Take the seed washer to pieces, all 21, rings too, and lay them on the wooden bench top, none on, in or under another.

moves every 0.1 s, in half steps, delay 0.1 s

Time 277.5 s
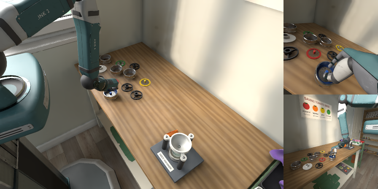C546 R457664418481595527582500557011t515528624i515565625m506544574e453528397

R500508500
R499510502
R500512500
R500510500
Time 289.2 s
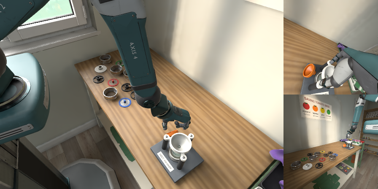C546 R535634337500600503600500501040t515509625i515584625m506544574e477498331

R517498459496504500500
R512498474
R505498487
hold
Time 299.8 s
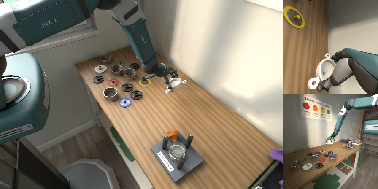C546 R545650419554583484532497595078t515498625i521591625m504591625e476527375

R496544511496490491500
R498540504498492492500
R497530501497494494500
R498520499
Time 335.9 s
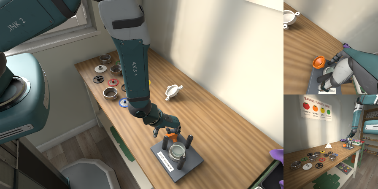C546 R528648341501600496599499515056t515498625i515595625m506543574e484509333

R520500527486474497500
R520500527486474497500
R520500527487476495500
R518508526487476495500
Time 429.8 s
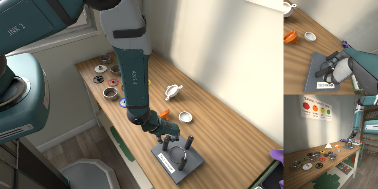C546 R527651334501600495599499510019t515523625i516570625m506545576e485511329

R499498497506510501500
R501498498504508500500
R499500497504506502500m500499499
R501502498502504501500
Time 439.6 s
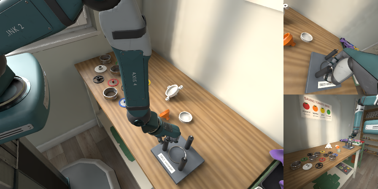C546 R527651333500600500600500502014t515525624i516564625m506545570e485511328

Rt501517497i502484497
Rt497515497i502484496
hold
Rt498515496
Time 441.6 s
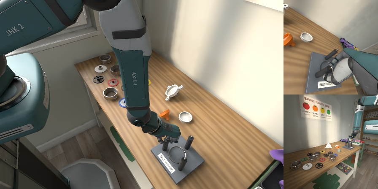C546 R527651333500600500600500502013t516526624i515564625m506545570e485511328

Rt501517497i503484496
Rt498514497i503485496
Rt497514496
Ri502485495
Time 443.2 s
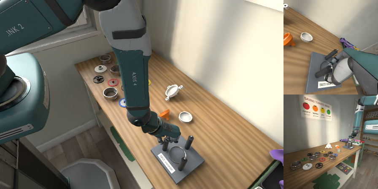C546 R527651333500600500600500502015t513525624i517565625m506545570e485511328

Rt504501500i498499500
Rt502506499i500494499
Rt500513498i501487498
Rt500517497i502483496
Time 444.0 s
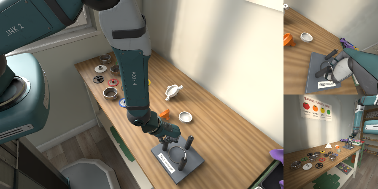C546 R527651333500600500600500502008t514529624i516560626m506545570e485511328

hold
hold
hold
hold
hold
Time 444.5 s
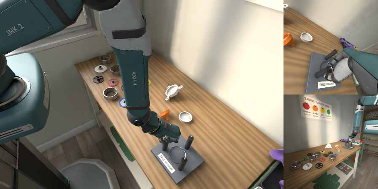C546 R528651333500600500600500502008t513530624i517560626m506545570e485511328

Rt503513496i501487495
Rt503505498i500495498
Rt503497500i499504500
Rt502495500i499505500
hold
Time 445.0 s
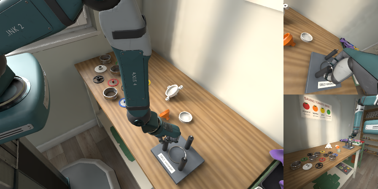C546 R527651333500600500600500502011t515528624i516562625m506545570e485511328

Rt500498500
Ri500501500
hold
Ri500501500m500500501
Rt500502500i500502500m500499504
hold
Rt500504500i500495500m500499503
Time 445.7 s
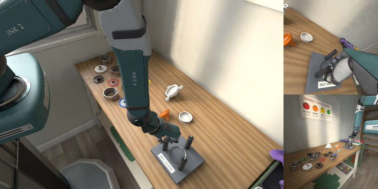C546 R527651333500600500600500502014t516526624i515566625m506544573e485511328

Ri500495500
Rt499503501i500495500
Rt499498500i500495500
Rt500501499i500497499
Rt501506498i501494498m500500498
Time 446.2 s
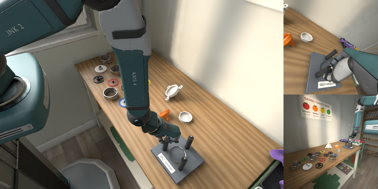C546 R528651333500600500600500502010t515527624i515561626m506543574e485511328

Rt501505499i501496498m500500497
Rt501505499i501495498m500500497
Rm500500497
Rm500500497
Rm500500497
Rt500505499i501494498m500500497
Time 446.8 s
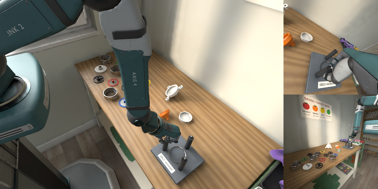C546 R528651333500600500600500502009t515528624i516560625m507544570e485511328

Rm500500497
Rt501506499m500500497
R499498502
Ri501493499m500501498
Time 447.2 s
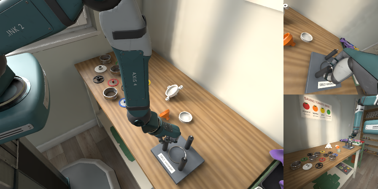C546 R528651333500600500600500502009t515528624i516560625m507544566e485511328

Ri501493498m500501498
Rt501507499i501491498
Rt501509498i501490497
Rt501511497i502489496m500500499
hold
Rt502512497i502488496
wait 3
R500498500
R500494500
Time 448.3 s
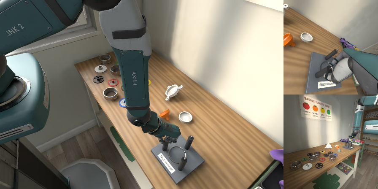C546 R527651333500600500600500502008t515529624i516560625m507545563e485511328

R499492502
R501490503
R500500500
hold
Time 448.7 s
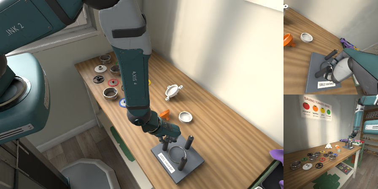C546 R528650333500600500600500503008t515529624i516560625m507545563e485510328

hold
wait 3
Rt501503499i501497499m500500501
Rt500496500i500504500m500500502
Rt500495500i500504500m500500503
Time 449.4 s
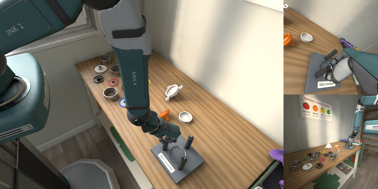C546 R528650333500600500600500502009t515529624i516561625m507545563e485511328

Ri499503500m500500503
Rt501498500
Rm500500502
Rt501501500i500499500
Rt501505499i501495499m500500502
Rt501510499i501490499
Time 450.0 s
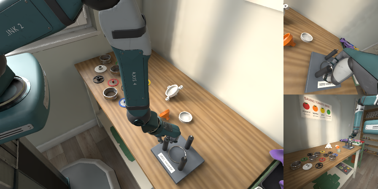C546 R527650333500600500600500502015t516525624i515565625m507545567e485511328

Rt501512498i502488498
Rt498510498
Ri502490497
Rt497510498i502490497m500500501
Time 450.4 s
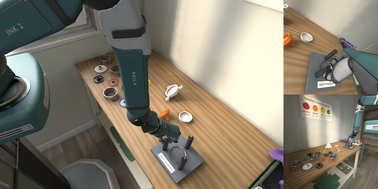C546 R527650333500600500600500502008t515529624i516560626m507545568e485511328

Rt497510498i504489496
Rt496511498
Rt497512498i504488496
Rt498512498i503487496
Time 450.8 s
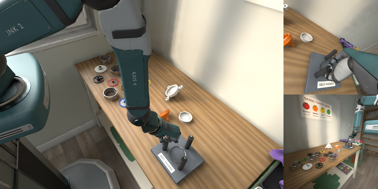C546 R528650333500600500600500502005t510532624i520560626m507545569e485511328

Ri502487497
Rt501510499i500487497
Rt496500500i502496499
Rt494497500i503499499
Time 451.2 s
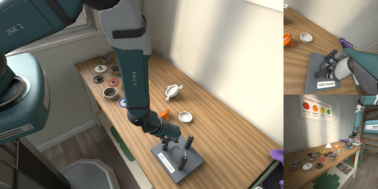C546 R528650333500600500600500502000t505536624i527558626m507545569e485511328

Rt495496500i503500499
Rt500494500i499503499
Rt507492500i492505499
Rt513493500i487506500
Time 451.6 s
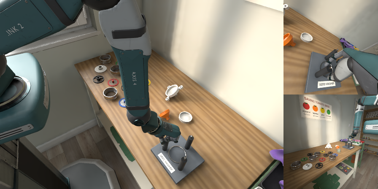C546 R527650333500600500600500502006t501531624i529560625m507545569e485511328

Rt513495500i488504500
Rt509500500i493499500
Rt504507499i498492499
Rt501512498i501488498
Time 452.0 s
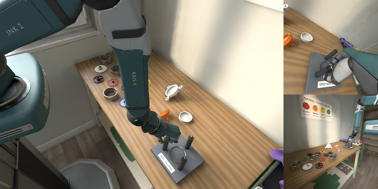C546 R527650333500600500600500502013t516526624i515564625m507545569e485511328

Rt498511498i502488497
hold
Rt497509498
Rt497510498i503489497
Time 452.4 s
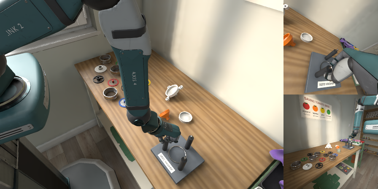C546 R527650333500600500600500502008t515530624i516561625m507545569e485511328

Rt496511498i504489497
Ri505488497
Rt497512498i504487497
Rt498512498i503487496
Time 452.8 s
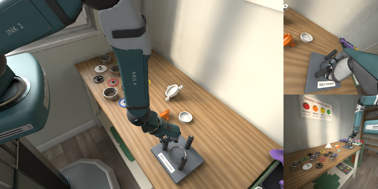C546 R528650333500600500600500502005t510532624i522560626m507545569e485511328

Rt499512498i500487496
Rt496502500i502495499
Rt495498500i503498499
Rt495497500i504499499
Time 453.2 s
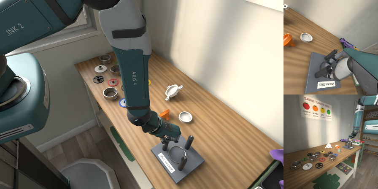C546 R528650333500600500600500502001t504536624i528558626m507545569e485511328

Rt498495500i501501499
Rt504493500i495504499
Rt511492500i488506500
Rt514494500i486505500
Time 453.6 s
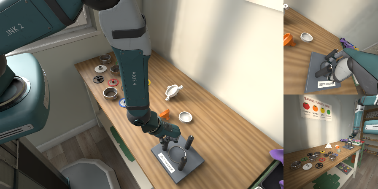C546 R527650333500600500600500502010t506528624i525562625m507545569e485511328

Rt511498500i491501500
Rt506504499i497495499
Rt502510498i500490498
Rt500512498i501488498
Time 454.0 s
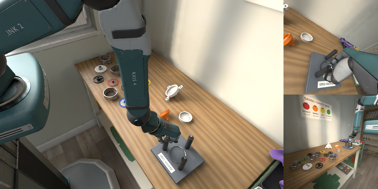C546 R527650333500600500600500502010t516528624i516562625m507545569e485511328

Rt498510498
Rt498509498i502489497
Rt497510498i503489497
Rt496511498i504489497
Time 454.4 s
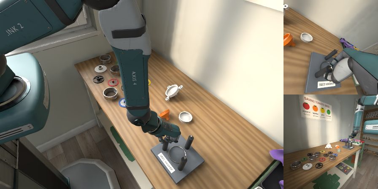C546 R528650333500600500600500502008t515529624i516560626m507545569e485511328

Rt496512498i505488497
Rt497512498i504488496
Rt498512498i503487496
Ri501487496
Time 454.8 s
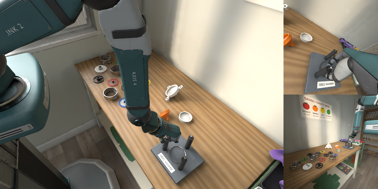C546 R528650333500600500600500502004t508533624i523559626m507545569e485511328

Ri499487496
Rt496499500i502497499
Rt495496501i504499499
Rt496495501i503500499
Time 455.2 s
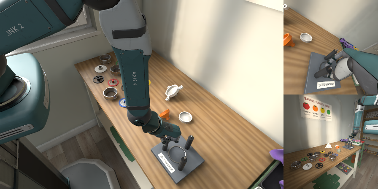C546 R528650333500600500600500502000t503536623i528558626m507545569e485511328

Rt501493500i498503499
Rt508492500i491506500
Rt514493500i487506500
Rt513496500i489502500
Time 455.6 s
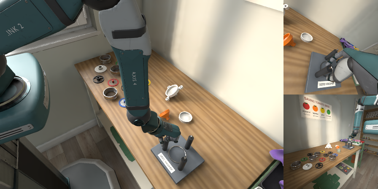C546 R527650333500600500600500502011t506528624i524563625m507545569e485511328

Rt508502499i494497499
Rt503508499i499491499
Rt501512498i501488498
Rt498510498i501489498
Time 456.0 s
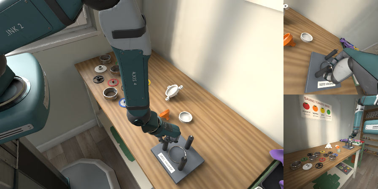C546 R527650333500600500600500502009t516529624i516561625m507545569e485511328

hold
Rt497509498i503490497
Rt497510498
Rt496511498i505489497
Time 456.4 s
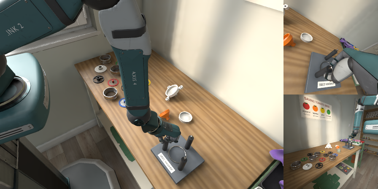C546 R528650333500600500600500502008t514530624i517560626m507545569e485511328

Rt496512498
Rt497512498i504487496
Rt498512498
Rt500511498i501486496
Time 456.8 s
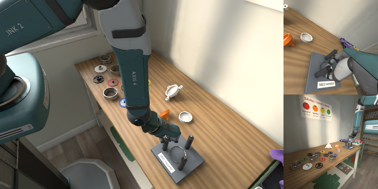C546 R528650333500600500600500502003t508533624i524559626m507545569e485511328

Rt496501500i502496499
Rt495498500i503498499
Rt495496500i503500499
Rt499495500i500502499
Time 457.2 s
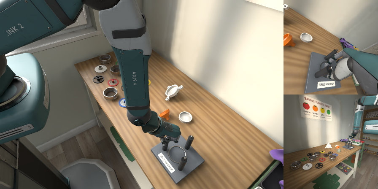C546 R528650333500600500600500502001t502535624i529558626m507545569e485511328

Rt505493500i493505500
Rt512492500i488506500
Rt514494500i487504500
Rt510499500i492499500
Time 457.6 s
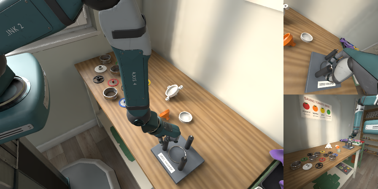C546 R527650333500600500600500502012t509527624i521564626m507545569e485511328

Rt504506499i497494499
Rt502511498i501489498
Rt501511498i502488497
Rt498509498
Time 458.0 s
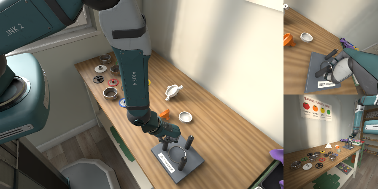C546 R527650333500600500600500502008t516529624i516561625m507545569e485511328

Rt497509498
Rt497510498i503489497
Rt497511498i504489497
Rt496511498i504488497
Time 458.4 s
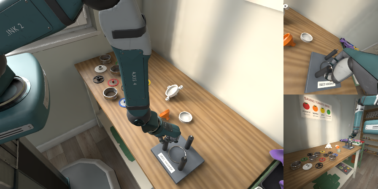C546 R528650333500600500600500502007t513530624i518561626m507545569e485511328

Rt497512498i504487496
Rt497512498
Rt499512498i501487496
Ri499487496
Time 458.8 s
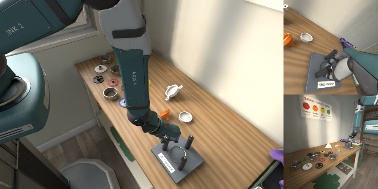C546 R528650333500600500600500502002t506535624i525559626m507545569e485511328

Rt496499500i503497499
Rt494496500i503500499
Rt496495500i501501499
Rt502493501i496504500
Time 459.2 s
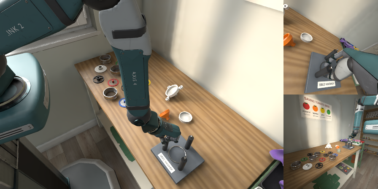C546 R528650333500600500600500502002t501534624i530558625m507545569e485511328

Rt510492500i490506500
Rt514493500i486505500
Rt512497500i490502500
Rt506503499i495496499
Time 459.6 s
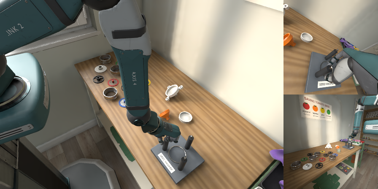C546 R527650333500600500600500502013t512526624i518564625m507545569e485511328

Rt503509498i500490498
Rt501512498i501488498
Rt498510499i501489498
Rt498509498i502490497
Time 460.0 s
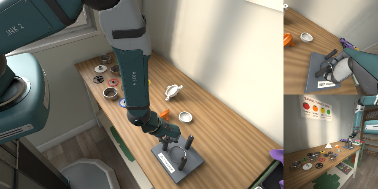C546 R527650333500600500600500502008t516529624i515561626m507545569e485511328

Rt497510498i503489497
Rt497510498i504489497
Rt496511498i504489497
Rt497512498i504488497
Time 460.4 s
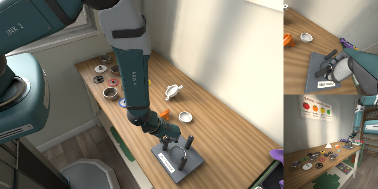C546 R528650333500600500600500502007t512530624i519560626m507545569e485511328

Rt497512498i503487496
Rt499512498i502486496
Rt500511498
Rt496500500i502496499
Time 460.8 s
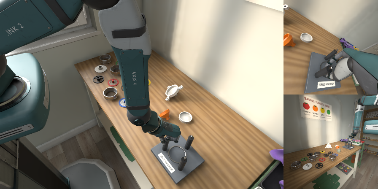C546 R528650333500600500600500502001t506535624i526558626m507545569e485511328

Rt495497500i503499499
Rt495496500i502500499
Rt500494500i499503499
Rt507493500i492505500
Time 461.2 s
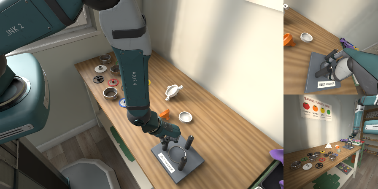C546 R528650333500600500600500502003t500533624i530558625m507545569e485511328

Rt513493500i487506500
Rt513495500i488504500
Rt508500499i493498499
Rt504507499i498492499
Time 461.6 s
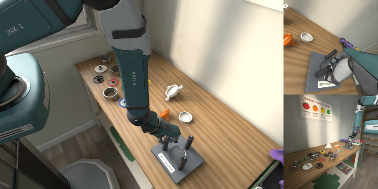C546 R527650333500600500600500502014t514526624i517565625m507545569e485511328

Rt502511498i501488498
Rt499510499i502489498
hold
Rt498510498i502490497
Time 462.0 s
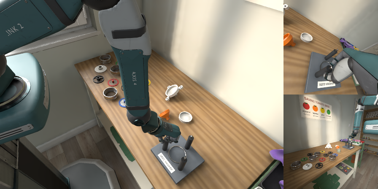C546 R527650333500600500600500502008t515529624i516561626m507545569e485511328

Rt497510498
Ri503489496
Rt497510497
Rt498511497i504488496
